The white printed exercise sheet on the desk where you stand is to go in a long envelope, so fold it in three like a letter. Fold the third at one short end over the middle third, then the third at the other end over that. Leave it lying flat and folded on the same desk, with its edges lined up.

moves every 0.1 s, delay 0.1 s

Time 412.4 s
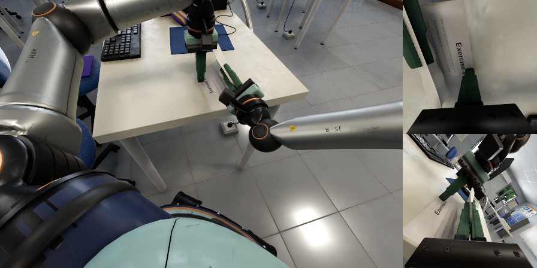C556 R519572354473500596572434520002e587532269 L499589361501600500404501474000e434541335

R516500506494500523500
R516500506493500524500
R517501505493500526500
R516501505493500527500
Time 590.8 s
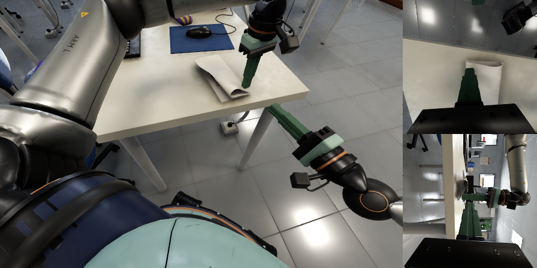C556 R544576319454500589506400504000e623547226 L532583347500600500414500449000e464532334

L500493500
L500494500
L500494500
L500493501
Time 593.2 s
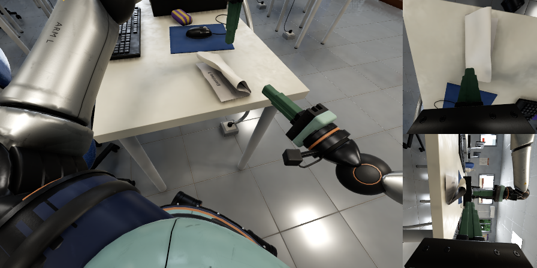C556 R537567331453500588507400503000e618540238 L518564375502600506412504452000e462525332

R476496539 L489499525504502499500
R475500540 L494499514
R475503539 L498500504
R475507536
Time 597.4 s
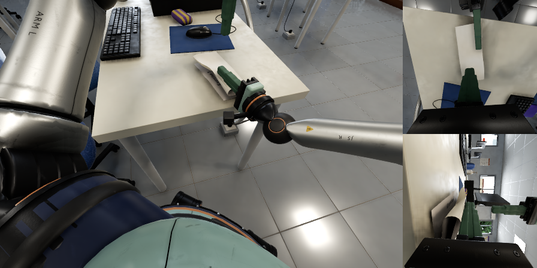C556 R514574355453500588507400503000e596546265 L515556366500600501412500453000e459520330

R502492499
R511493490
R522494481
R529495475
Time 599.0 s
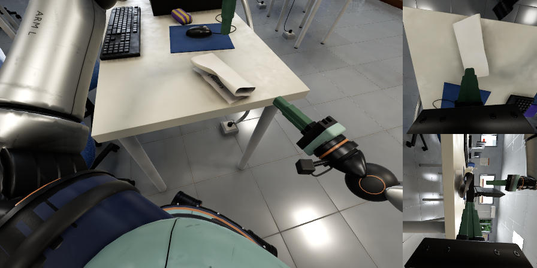C556 R548577326452500588507400504000e623550226 L515556366500600501412500453000e460520330

hold
hold
hold
hold
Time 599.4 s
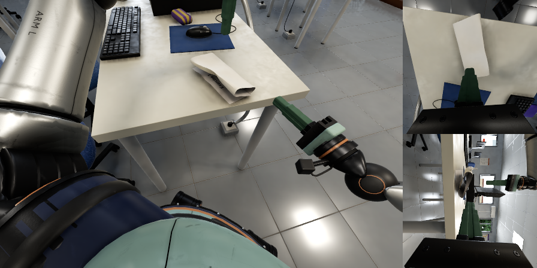C556 R548577326452500588507400504000e623550226 L515556366500600501412500453000e460520330

hold
hold
hold
R489490504500497500500 L491512504500497500500
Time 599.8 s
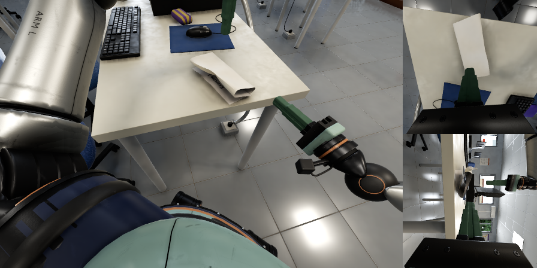C556 R548577326452500588507400504000e623550226 L515556366500600501412500453000e460520330

R477480509500493500500 L482525509499494500500
R469479516501493499500 L478531511499493499500
R468485522500494500500 L482527509500494499500
R468490529 L488517506500496500500
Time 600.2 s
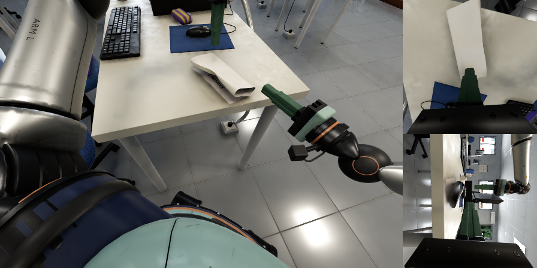C556 R536569333444500583506400504000e619546238 L507568370500600500417500445000e450525333

R470497533500499500500
R470500535
R471501535
R474501532
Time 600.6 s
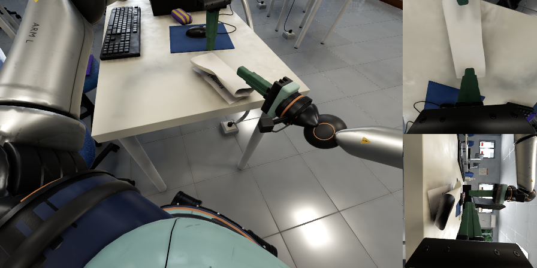C556 R523569348443500582506400504000e607545255 L506569371500600500417500444000e449526333

R478501527 L500501500
R488505515 L500505500
R497509505 L500511500
R501513500e498505502 L500514500
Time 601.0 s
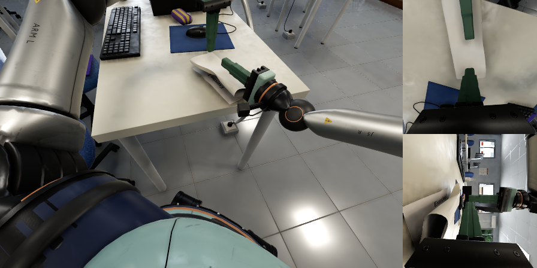C556 R517570356443500582506400504000e601547261 L506571371500600500417500444000e449527333

R501514500e499507502 L500516500
R500513500 L500517500
R500514500 L500517500
R500514500 L500516500
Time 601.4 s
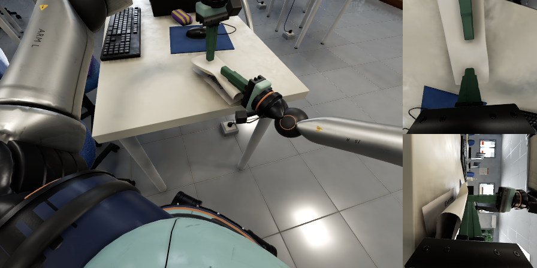C556 R517577356443500582506400504000e600552262 L506579371500600500417500443000e447531334

R501512500 L500515500
R500511500 L500513500
R500514500 L500512500
R500517500 L500511500
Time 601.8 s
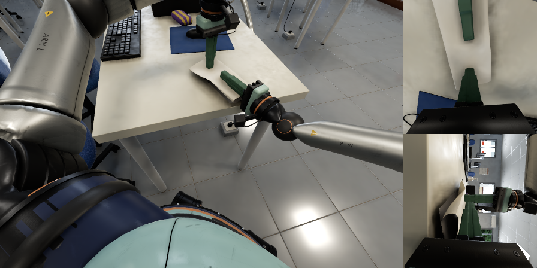C556 R517580356443501582504400504000e600553263 L506585371500600500418500443000e447533335

R501518499 L501509501
R501519499 L501507501
R501519499 L501506501
hold
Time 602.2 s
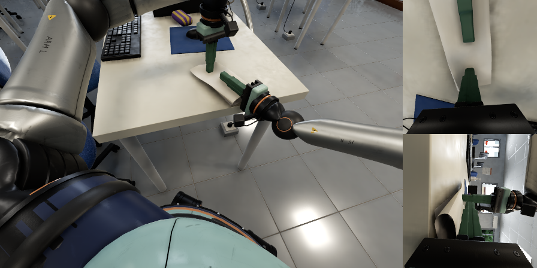C556 R517581356444504582500400505000e599551263 L506588371500600500418500443000e446535336

R502518499
hold
hold
L500502501
hold
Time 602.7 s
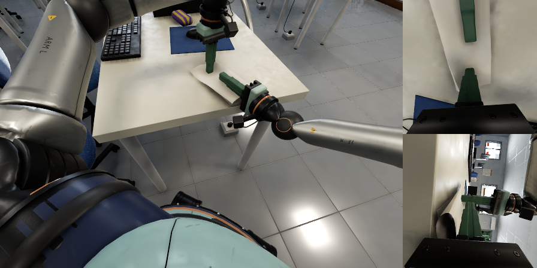C556 R516581356443504582498400503000e599551264 L506588371500600500418500443000e446535336

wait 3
L501502502
L501503503
hold
hold
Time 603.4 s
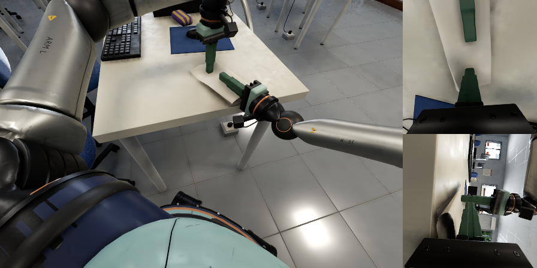C556 R516581356443504582498400503000e599551264 L506588372500600500418500443000e446535336

hold
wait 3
R505514500499500513500
R507511499499500517500
R508510497500501515500
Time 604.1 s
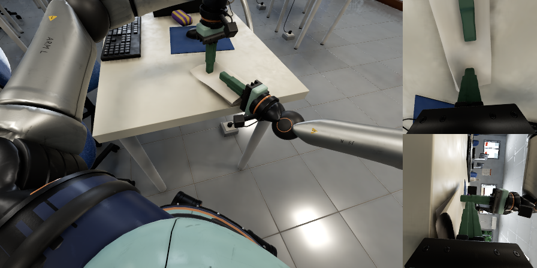C556 R517580356443501582505400505000e600554262 L506588372500600500418500443000e446535336

R508510494
R510512487
R513513480502499505500
R509502486
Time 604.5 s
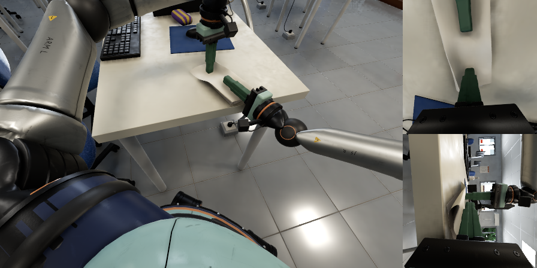C556 R521582351444498583512401506000e604558258 L506588371500600500418500443000e446535335

R504505492 L500501500
R501504497
R500502499
hold
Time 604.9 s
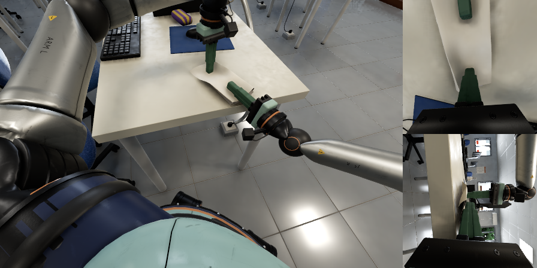C556 R522584349443496582514401504000e605561256 L506588371500600500418500443000e446535335

R500500500
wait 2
R499501500500500498500
R498503501500500494500
R497504501500500493500
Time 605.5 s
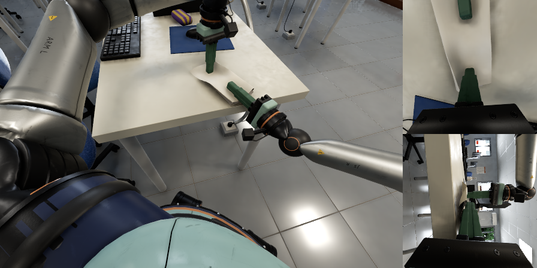C556 R522584349443497582511401504000e605559256 L506588371500600500418500443000e446535335

R499504501500500496500
hold
R500501500
hold
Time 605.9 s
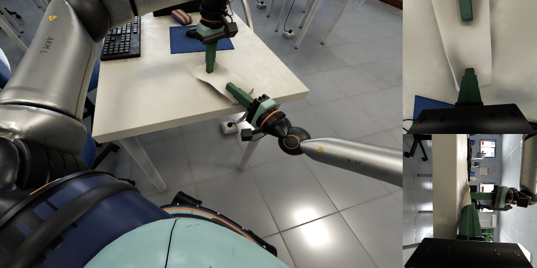C556 R521585350443500582506400504000e605558257 L506588371500600500418500443000e446535335

hold
R500500500
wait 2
R500499500 L500500500
R500498500 L500499500
R500497500 L500497500
R500497500 L500496500
R500497500 L500496500
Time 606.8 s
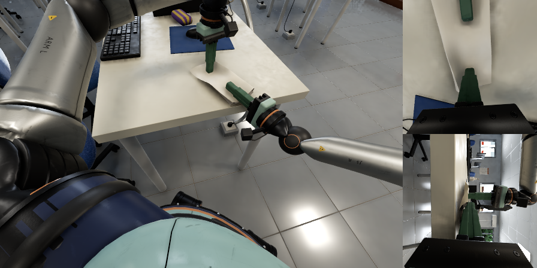C556 R521584350443500582506400504000e605557257 L506587371500600500418500443000e446534335

R500496500 L500496500
R500495500 L500496500
R500494500 L500495500
R500494500 L500494500
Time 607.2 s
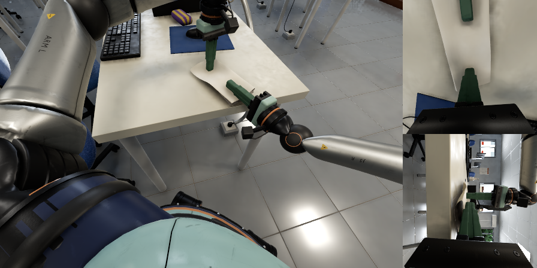C556 R521582350443500582506400504000e605556257 L506586371500600500418500443000e446534335

R500494500 L500493500
R500493500 L500493500
R500492500 L500492500
R500492500 L500492500
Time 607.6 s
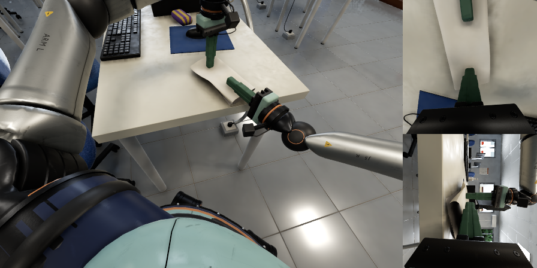C556 R521579350443500582506400504000e605553257 L506582371500600500418500443000e447532335

R500491500 L500491500
R500490500 L500490500
R500489500 L500489500
R500488500 L500488500
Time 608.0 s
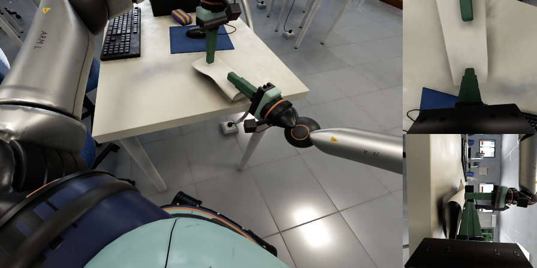C556 R521575350443500582506400504000e606550257 L506578371500600500417500444000e448530334

R500486500 L500486500
R500485500 L500485500
R502486498500500499500 L501484500
R510493489 L503482496
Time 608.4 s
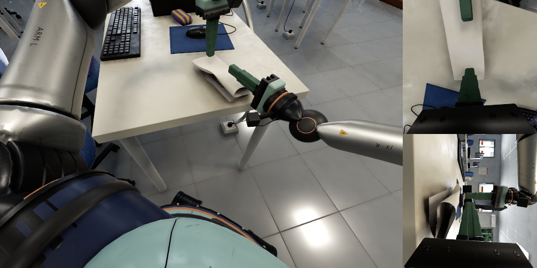C556 R521569349443500582506400504000e606544256 L506572371500600500417500444000e449528333

R521500479 L505479491
R529504471 L508474488
R531505468 L508472487500499500500e508483493
R532505467e524508457 L507474489e507481492
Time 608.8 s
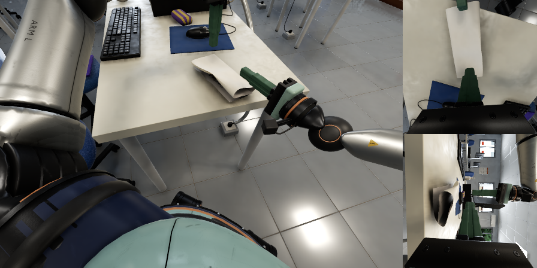C556 R531569339444500583506400504000e616546242 L509562367500600500417500444000e452522331

R532505467 L506478490e507482492
R529505470 L504488494
R525504475 L501496498
R513502486
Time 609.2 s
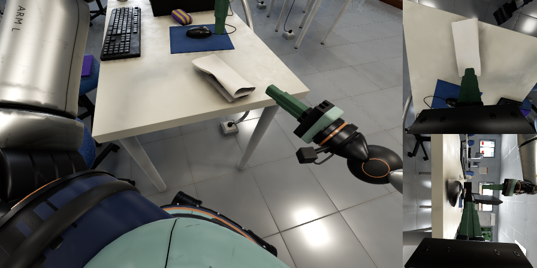C556 R545571325444500583506400504000e624551223 L511554364500600500418500443000e454517329

R504501496
hold
hold
hold
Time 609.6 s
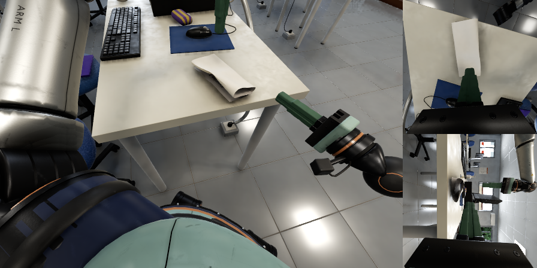C556 R547571323443500582506400504000e624552221 L511554364500600500418500443000e454517329

hold
R499499500
L499499500
hold
L500499499
hold
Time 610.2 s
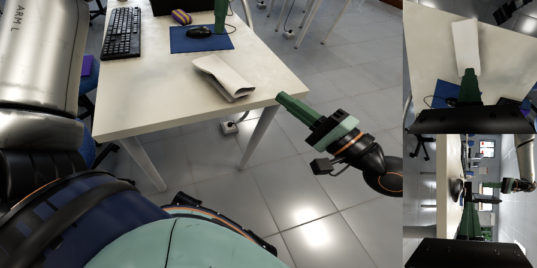C556 R547571323443500582506400504000e624551221 L511554364500600500418500443000e454517329

hold
R487500508500501500500 L512511497500501500500
R474500517 L523521493
R468502524500502500500 L527526492500501500500
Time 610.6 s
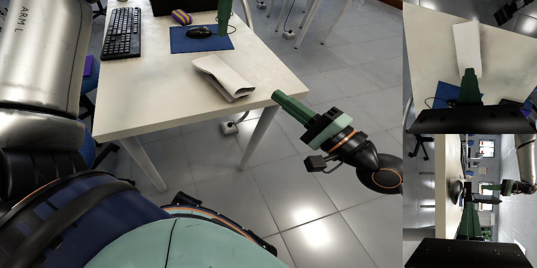C556 R541571327444500583506400504000e622549229 L516558362500600500417500444000e457519330

R468502527 L526525491
R468503531 L527525491500502500500
R471502533500501500500 L526523492
R475502532 L516514495500501499500
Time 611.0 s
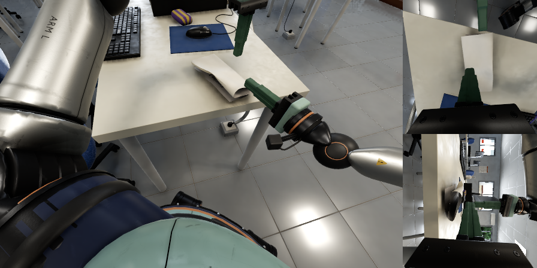C556 R527572340445500584506400503000e612547249 L527569358499600500416499445000e465523330

R479502527e477497528 L505505499
R488505515e486499516 L500503500e498499500
R497507504e497504504 L500505500
R500509500 L500507500
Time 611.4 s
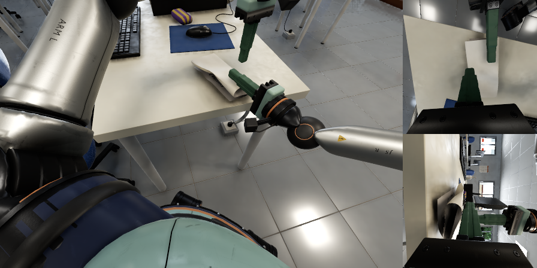C556 R521574348446500584506400503000e606548256 L529571358500600500416500446000e465523331

R501512500 L500510500
R500512500 L500509500
R500511500 L499508500
R500511500 L499508500
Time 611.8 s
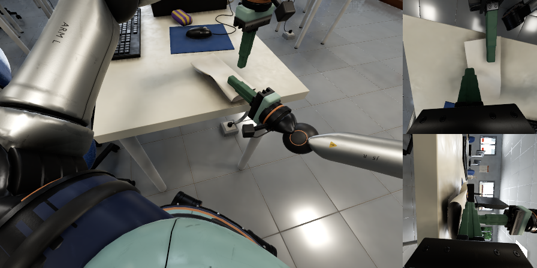C556 R521579348446500584506400503000e606552257 L529575358500600500416500446000e464525331

R501510500 L500508500
R500508500 L501507500
R500508500 L500507500
R500507500 L500506500
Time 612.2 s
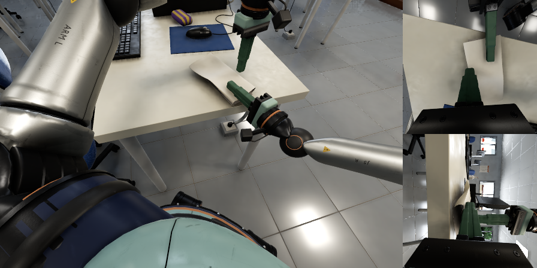C556 R521583348446500584506400503000e605556257 L529579358500600500416500446000e463527332

R500506500 L500504500
R500504500 L500503500
R500503500 L500502500
L500501500
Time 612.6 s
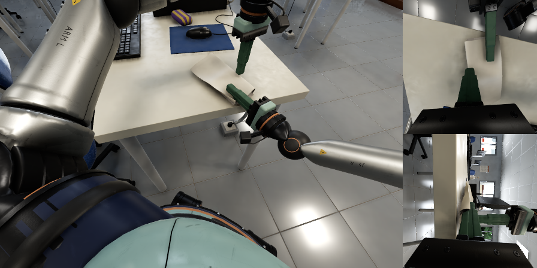C556 R521585348446500584506400503000e605557257 L529580358500600500416500446000e463527332

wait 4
R500501500
R500502500
R500502500
R500502500
